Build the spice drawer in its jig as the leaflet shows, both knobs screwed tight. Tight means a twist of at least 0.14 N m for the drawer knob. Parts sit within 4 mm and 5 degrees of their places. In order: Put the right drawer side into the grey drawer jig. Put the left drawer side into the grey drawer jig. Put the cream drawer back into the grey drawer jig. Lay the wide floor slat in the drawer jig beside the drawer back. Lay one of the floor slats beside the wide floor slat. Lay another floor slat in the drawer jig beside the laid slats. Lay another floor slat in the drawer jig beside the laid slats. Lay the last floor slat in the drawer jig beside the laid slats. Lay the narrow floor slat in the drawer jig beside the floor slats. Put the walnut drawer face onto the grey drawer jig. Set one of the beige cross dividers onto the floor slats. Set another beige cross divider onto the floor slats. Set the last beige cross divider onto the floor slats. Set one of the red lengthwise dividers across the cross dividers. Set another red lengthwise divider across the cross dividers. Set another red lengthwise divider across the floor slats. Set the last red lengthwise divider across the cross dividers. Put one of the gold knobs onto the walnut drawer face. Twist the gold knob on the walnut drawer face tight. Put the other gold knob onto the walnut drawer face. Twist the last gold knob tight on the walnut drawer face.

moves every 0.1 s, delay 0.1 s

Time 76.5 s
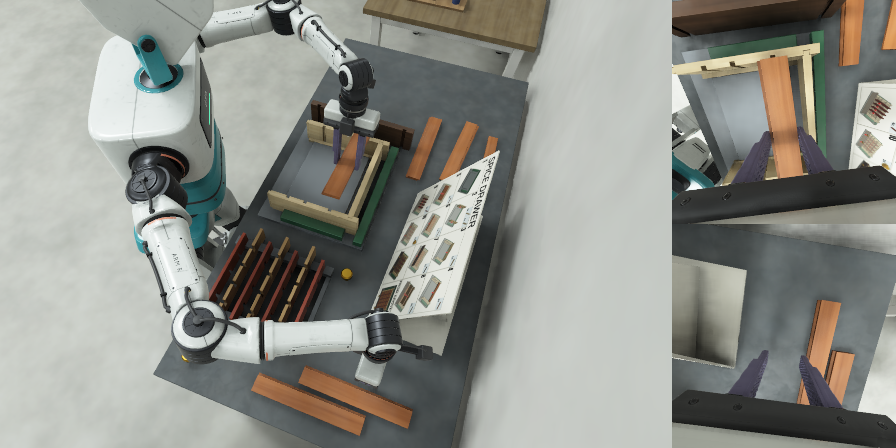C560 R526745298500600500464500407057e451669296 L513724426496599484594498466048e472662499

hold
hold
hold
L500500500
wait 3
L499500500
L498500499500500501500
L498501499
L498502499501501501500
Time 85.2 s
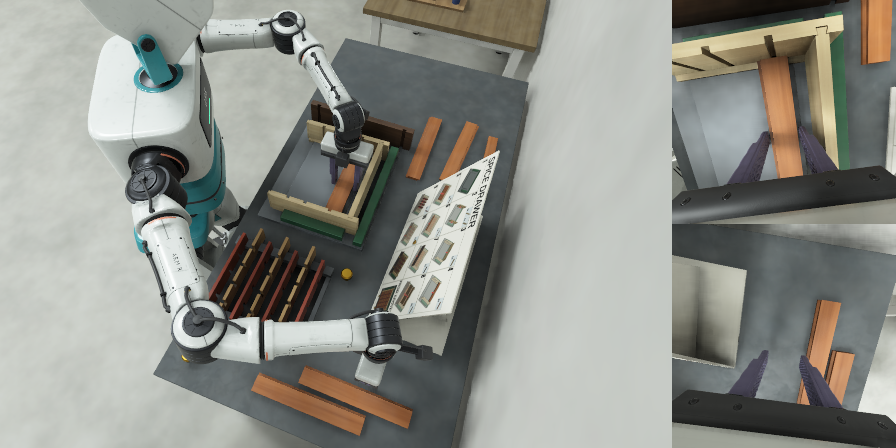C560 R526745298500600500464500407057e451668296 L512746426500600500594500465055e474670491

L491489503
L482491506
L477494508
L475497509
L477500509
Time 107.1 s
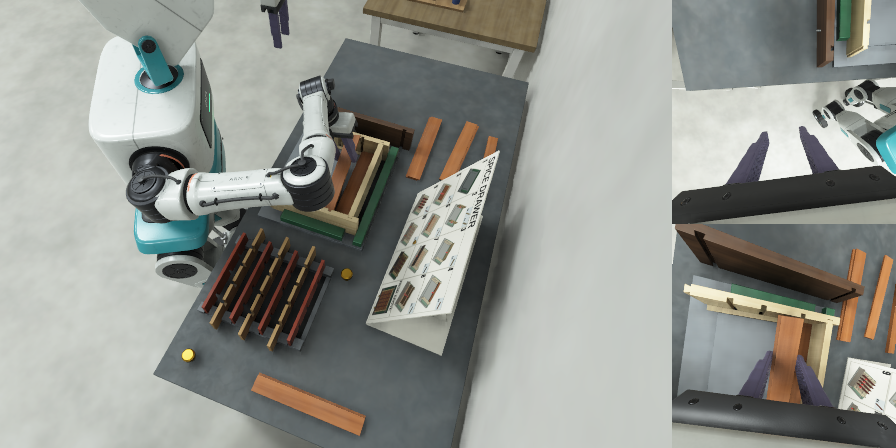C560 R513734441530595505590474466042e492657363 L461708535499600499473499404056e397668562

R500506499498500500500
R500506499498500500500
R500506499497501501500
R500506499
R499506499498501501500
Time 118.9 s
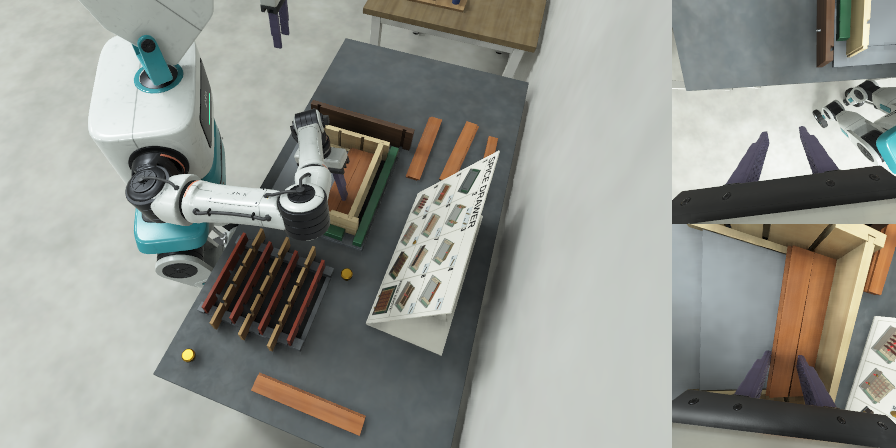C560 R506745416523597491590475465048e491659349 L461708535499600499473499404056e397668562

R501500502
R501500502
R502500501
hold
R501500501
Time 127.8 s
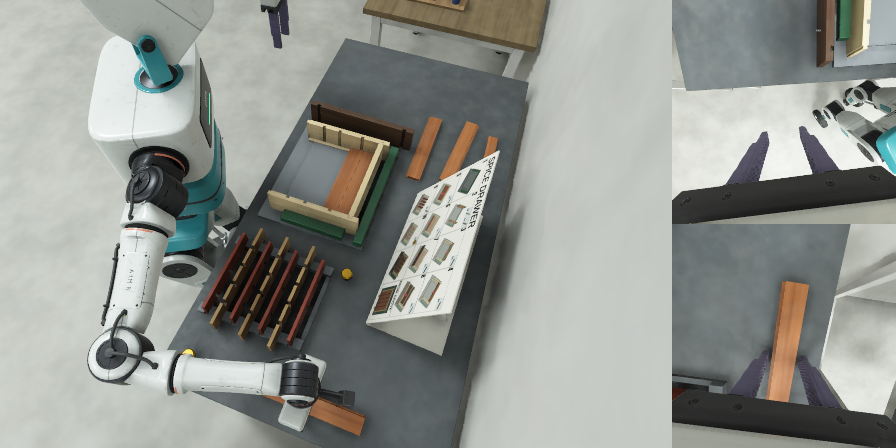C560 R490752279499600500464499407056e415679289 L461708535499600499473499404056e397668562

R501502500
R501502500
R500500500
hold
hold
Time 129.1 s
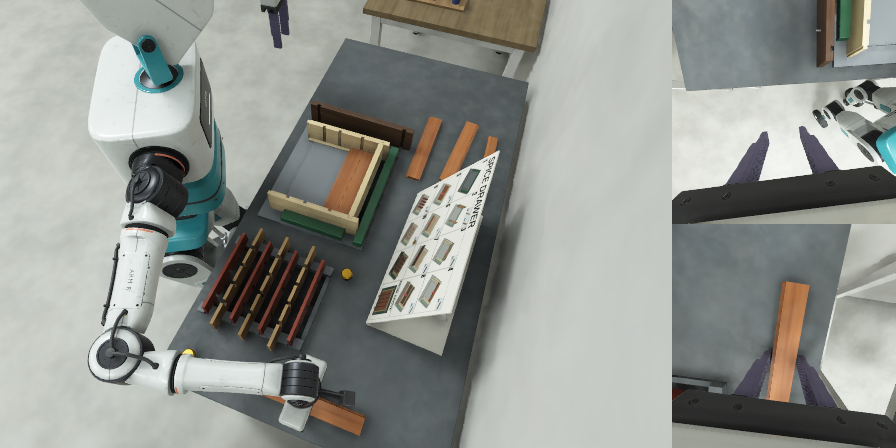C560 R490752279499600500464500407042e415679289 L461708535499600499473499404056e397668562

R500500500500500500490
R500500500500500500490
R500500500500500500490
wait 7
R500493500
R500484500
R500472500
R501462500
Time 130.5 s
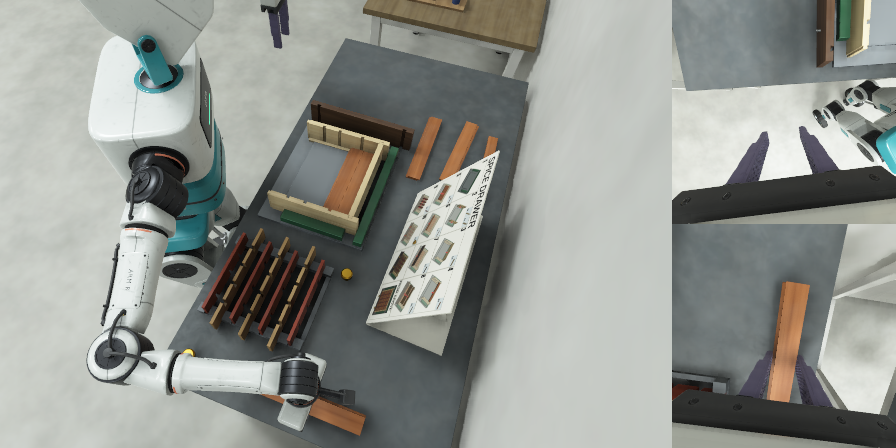C560 R490748279500600500464500407042e415679289 L461708535499600499473499404056e397668562

R500456502500499500500
R499455507500497500500
R498462521500493500500e506501500
R498473535500489501500
R497486545500487501500
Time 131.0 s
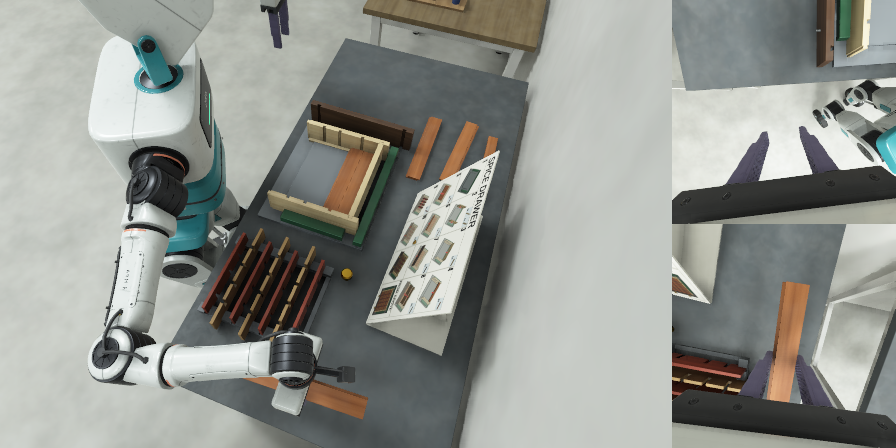C560 R490726285501600499471500404042e416678289 L461708535499600499473499404056e397668562

R496495550501485501500
R496497552501485501500
R497496552501485500500
R498497552501484500500
R499498552501483500500
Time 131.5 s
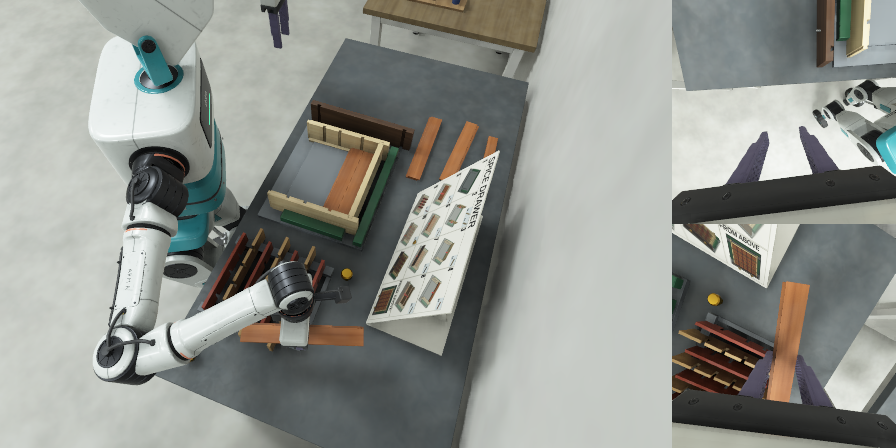C560 R488722312501600499499499400042e419677288 L461708535499600499473499404056e397668562

R500498550502482500500
R500498548502482500500
R499498547502482500500
R499498545501482499500
R500498542502482499500
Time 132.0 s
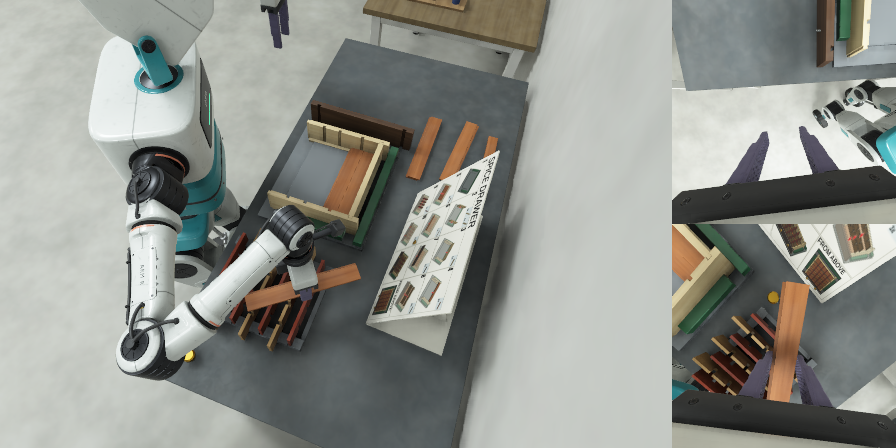C560 R488721339501600500532500405042e431671290 L461708535499600499473499404056e397668562

R501498540502482499500e524486508
R502498539502482499500
R503498538501482498500
R503499540501482498500e529483514
R504498542501483498500
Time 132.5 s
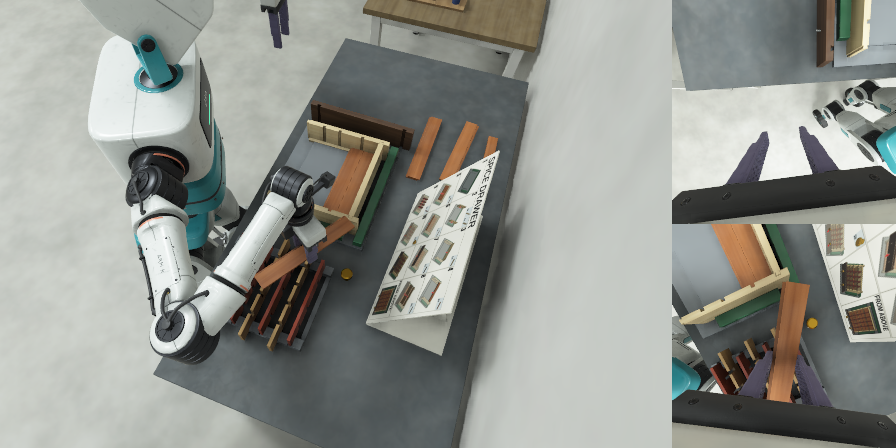C560 R489720361503600502562500422042e446664294 L461708535499600499473499404056e397668562

R505497546501483497500
R506498550501484496500
R507499551500486496500
R508500549500488495500e536482537
R509500549500489494500
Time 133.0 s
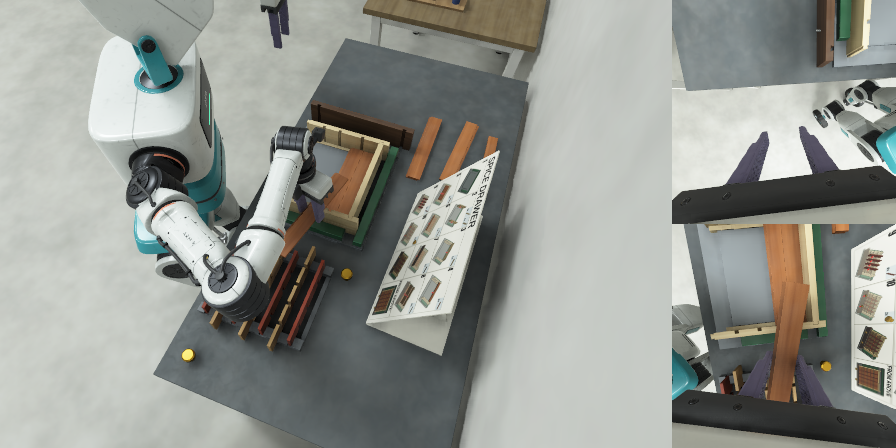C560 R491719387508600503582495443042e466654309 L461708535499600499473499404056e397668562

R510499550500491493500
R511498551499493493500
R511498549499493492500
R510498546499493493500e517488545
R510498542500494493500
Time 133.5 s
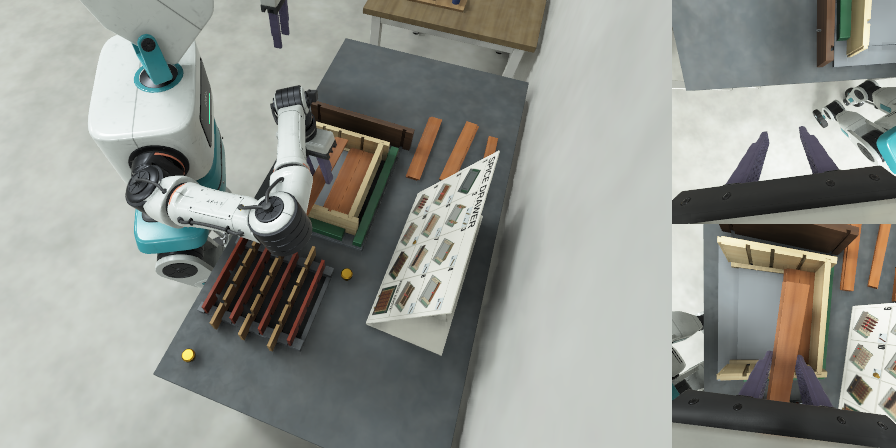C560 R496718414520598503589483457042e482646334 L461708535499600499473499404056e397668562

R509500537500494494500
R507503532500495495500
R505509523500497497500
R504514513500498498500
R502514505
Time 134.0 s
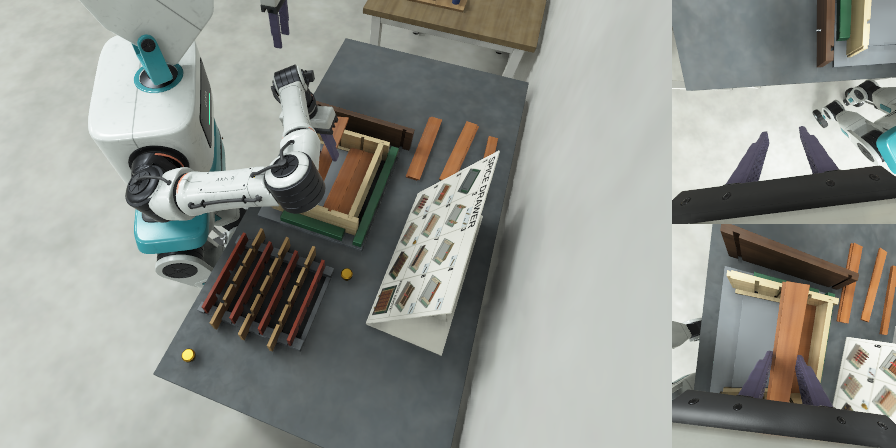C560 R500721431528596503590475465042e487644354 L461708535499600499473499404056e397668562

R501510501
hold
R500501500
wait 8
R501500500
hold
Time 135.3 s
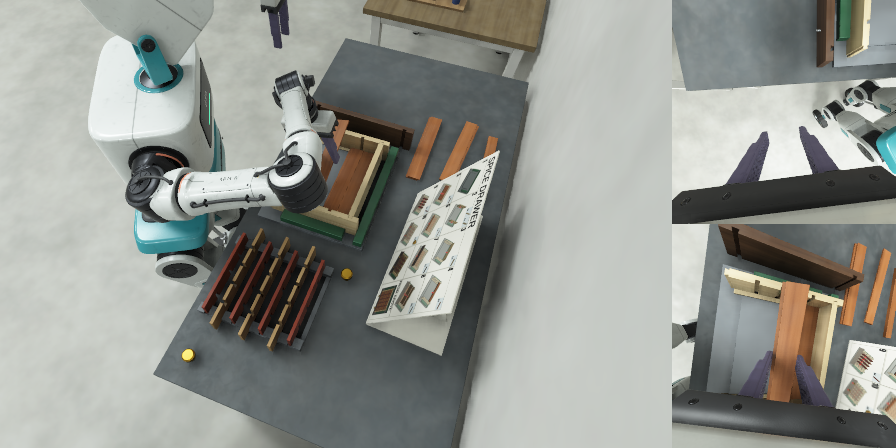C560 R500724432529596504590474466042e489646355 L461708535499600499473499404056e397668562

R501502500500501499500
R501503500
R500504501
R500505501
R500506500
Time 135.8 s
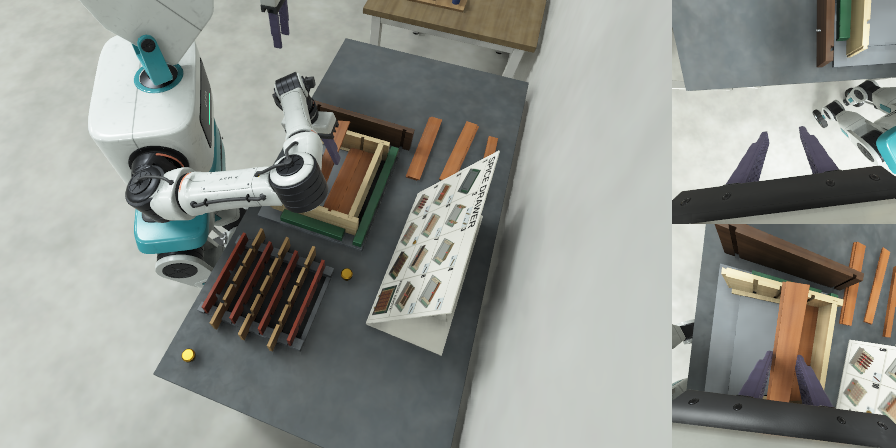C560 R501726432530595504590473465042e489646356 L461708535499600499473499404056e397668562

R500506499
R499506499
R499505500
R500505500
R500505500
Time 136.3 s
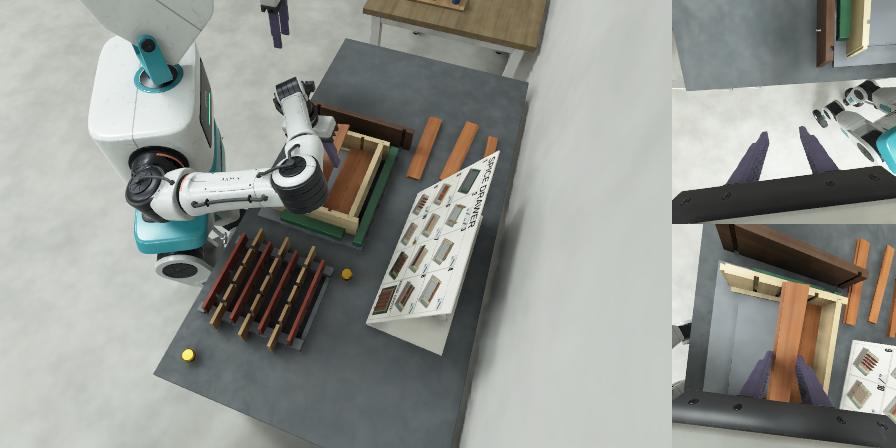C560 R501729432530595504590473465042e489648356 L461708535499600499473499404056e397668562

R500506500
R500506500
R500506500
R499505500
R499505500
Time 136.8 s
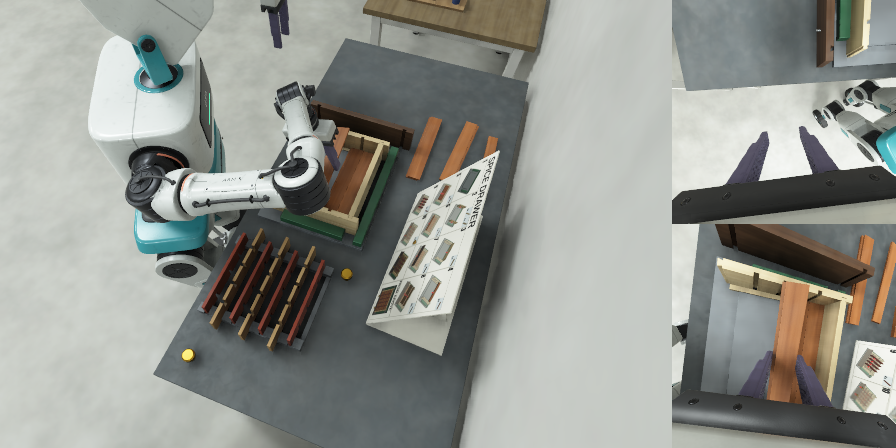C560 R501732432530595504590474465042e490650356 L461708535499600499473499404056e397668562

R500506500
R501506500
R500505499e500499502
R500505499
R500505500
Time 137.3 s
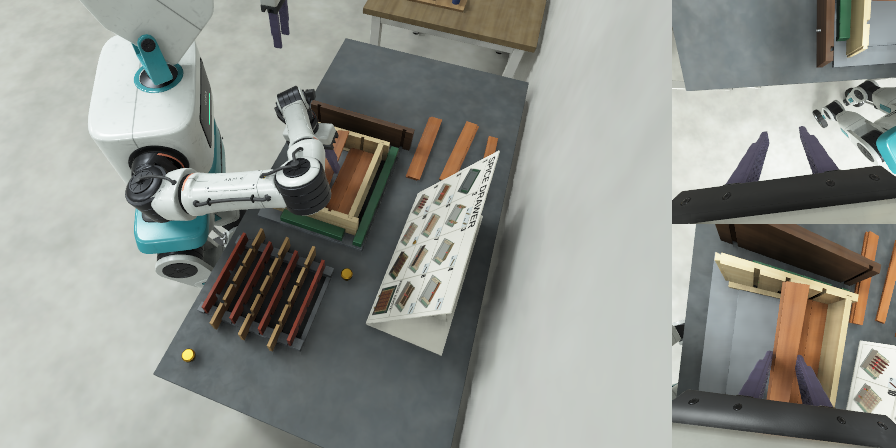C560 R501735432530595504590473465042e490651357 L461708535499600499473499404056e397668562

R500506500499500501500
R500506500498500501500
R500506500498501501500
R500506500497501501500
R499506500497501501500
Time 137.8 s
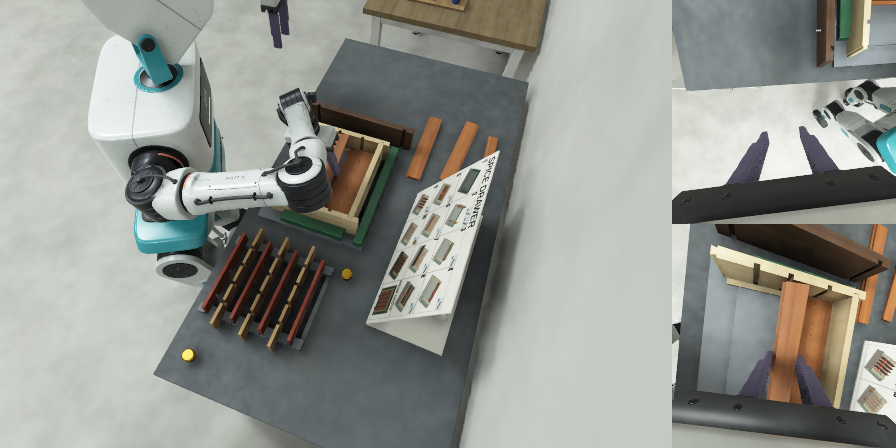C560 R501738432528596501590474465042e491652359 L461708535499600499473499404056e397668562

R499506500497501501500
R500505500497501501500
R500505500497501501500
R500506500497501501500
R501506500497501501500
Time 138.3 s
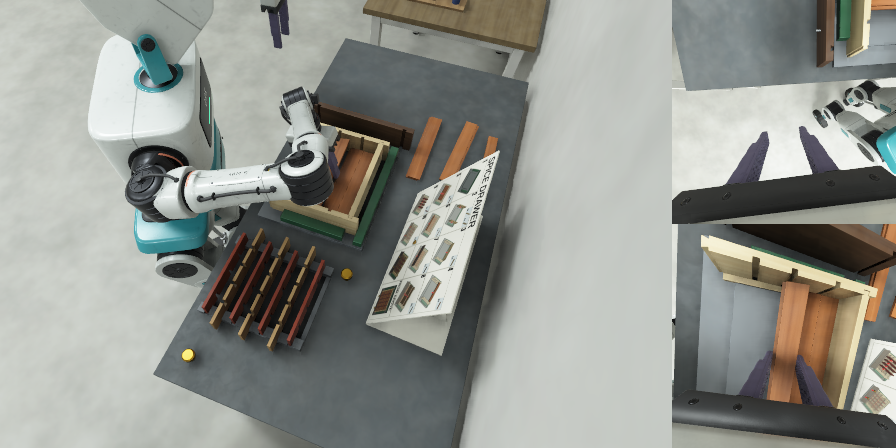C560 R501741432526596495590473465042e492653364 L461708535499600499473499404056e397668562

R501505500497501501500
R500504500
R500504500499500500500
R500504500
hold
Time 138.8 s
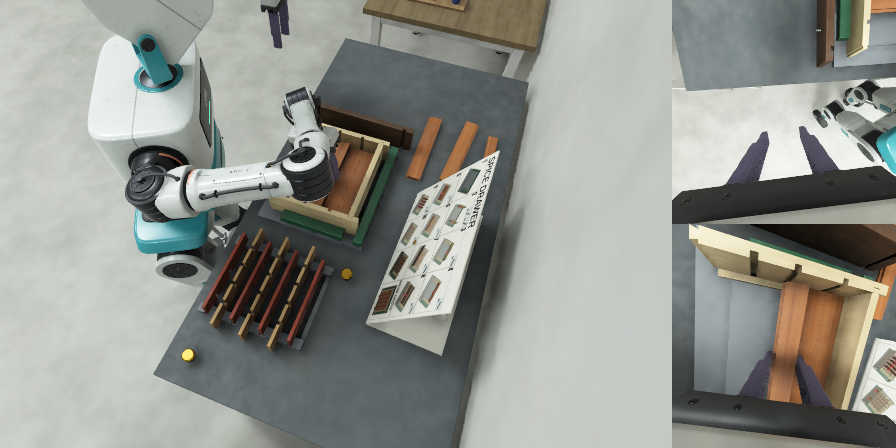C560 R501744432525596490590473465042e492655367 L461708535499600499473499404056e397668562

R500501501
R500501500
R500502500
hold
R500501500
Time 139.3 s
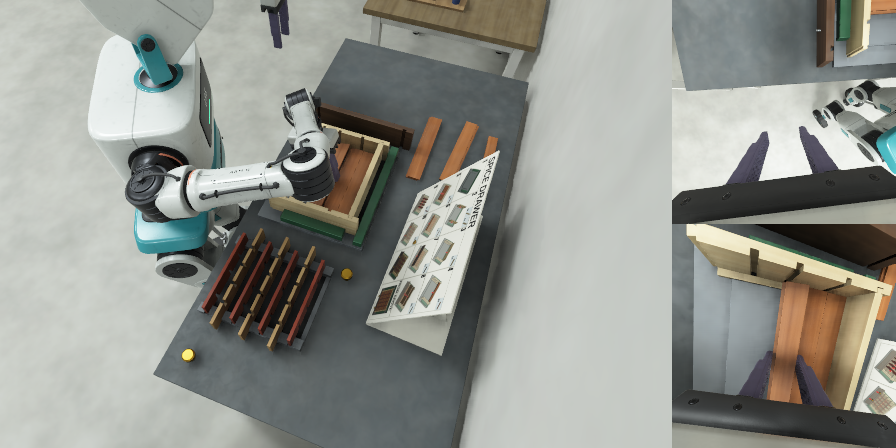C560 R501745432525596491590473465042e492655367 L461708535499600499473499404056e397668562

R500502499
R500503499
hold
R500504499
hold
R500500500
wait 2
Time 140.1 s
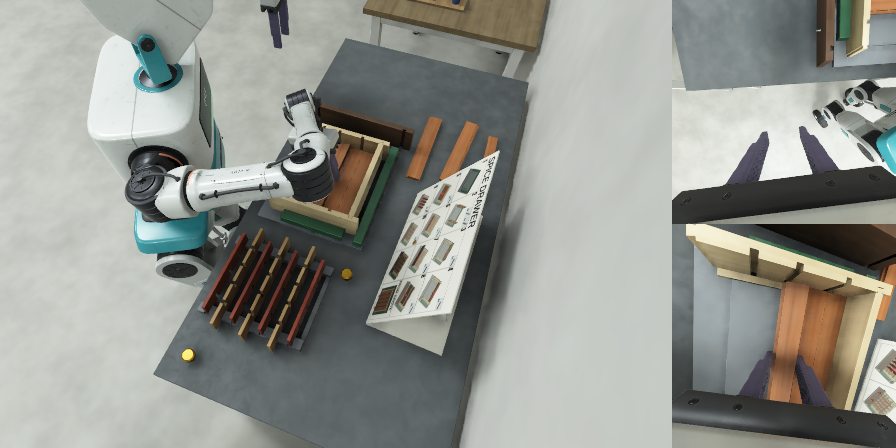C560 R501745432525596491590473465042e492656367 L461708535499600499473499404056e397668562

hold
hold
hold
R500500499
hold
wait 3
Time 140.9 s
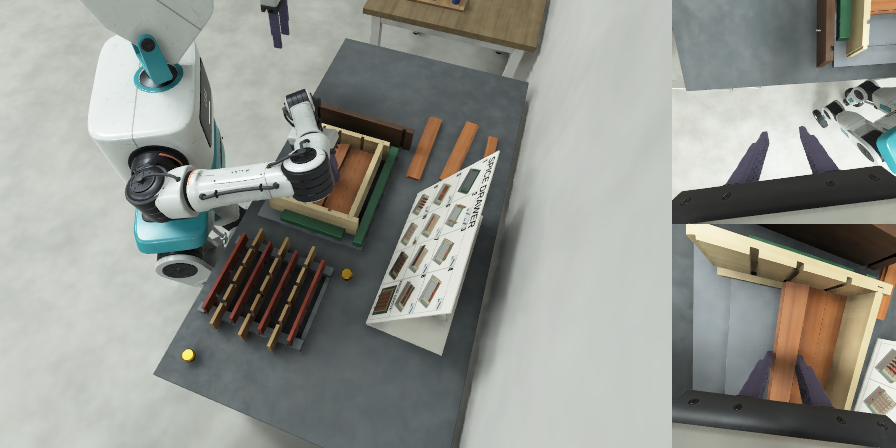C560 R501745432525596491590473465042e492656367 L461708535499600499473499404056e397668562

R501500500500500500515
R501500500500500500506
R500500500
hold
hold
hold
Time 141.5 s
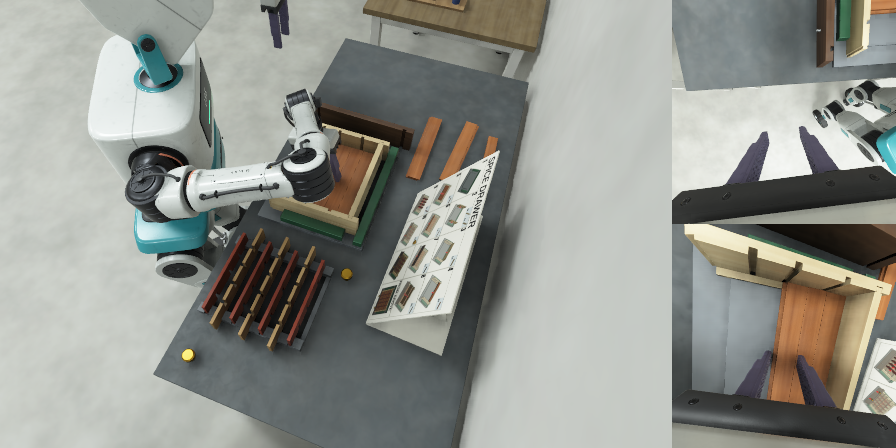C560 R501745432525596491590473465047e492655367 L461708535499600499473499404056e397668562

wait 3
R500500500
R501500500
hold
R502500500
R502500499
R502500499
R502500499
R502500499
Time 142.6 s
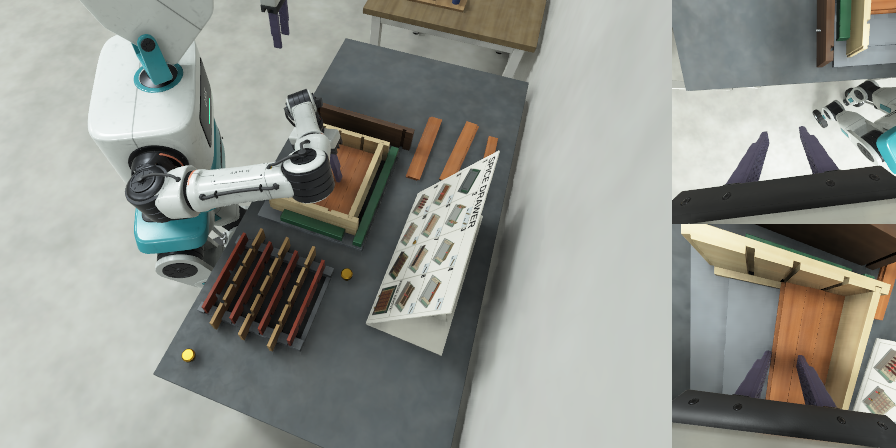C560 R502745431525596491590473465048e492656367 L461708535499600499473499404056e397668562

R502500499
R503500499
hold
R500500500
hold
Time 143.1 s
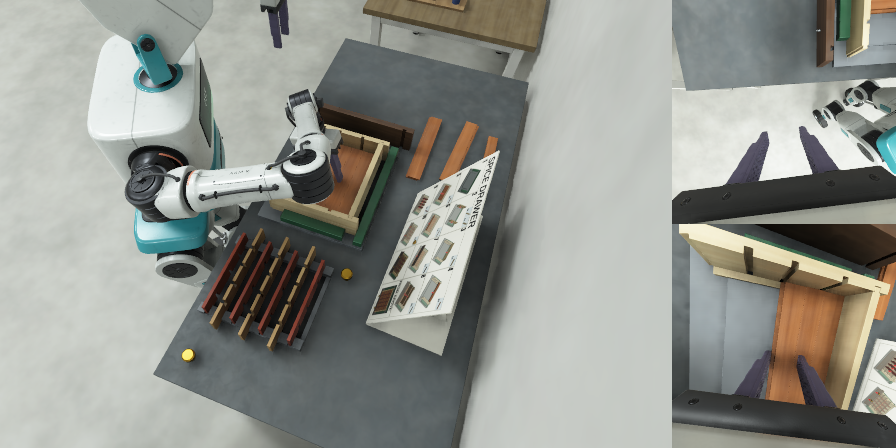C560 R502745431524597491590474465048e492656366 L461708535499600499473499404056e397668562

hold
hold
hold
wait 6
R499493501
R497484501
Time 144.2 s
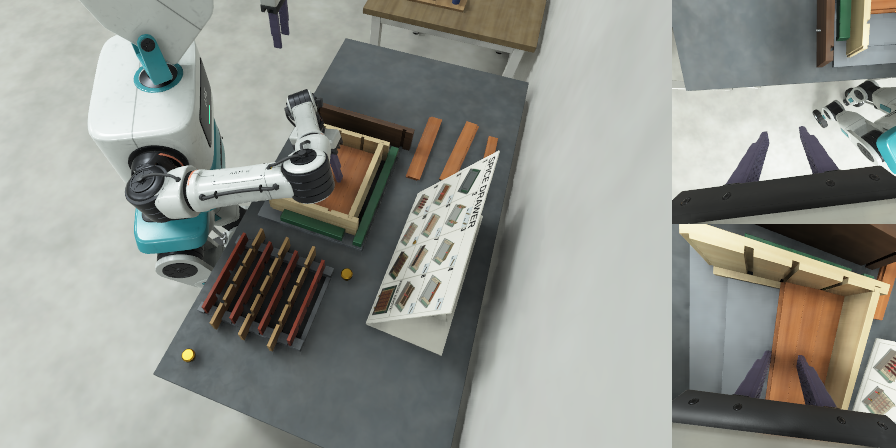C560 R502745431525596491590473465048e492656366 L461708535499600499473499404056e397668562

R496472501
R496462501
R496455500
R496452497499500501500
R495456486500500502500
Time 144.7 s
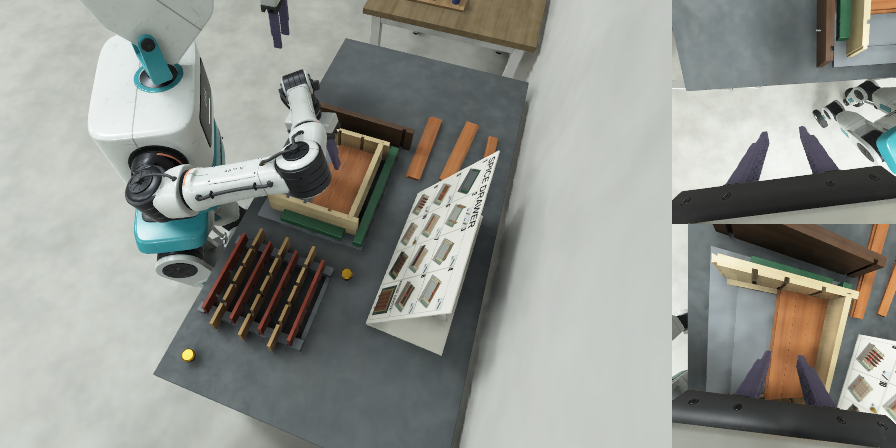C560 R500726432525596491590473465048e489645363 L461708535499600499473499404056e397668562

R494464474501500504500
R492477461501500505500
R490487454502501505500
R489492451502501506500e484502446
R489493451501500506500
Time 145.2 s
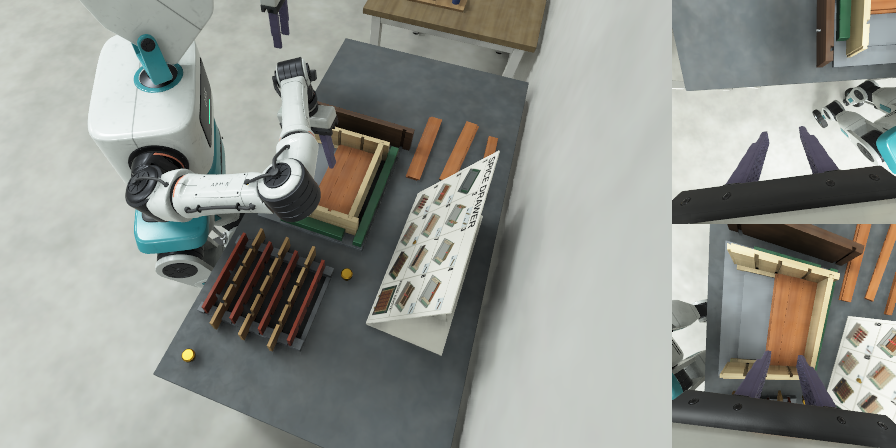C560 R496712416519598493591480465048e485642345 L461708535499600499473498404056e397668562

R490495451501500506500
R490495451502500506500
R490495453502500506500
R491495456501501506500
R492496461500501505500
